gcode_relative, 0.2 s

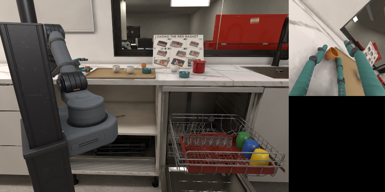R 279 661 753, 82 57 -7, 6 4 100, 67. Base. Camera -113 -624 958, 55 77 -33, 81 -58 0

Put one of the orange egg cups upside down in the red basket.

G91 G1 X2.2 Y2.2 Z-2.6 A0.0 B0.0 C0.0 S27.5
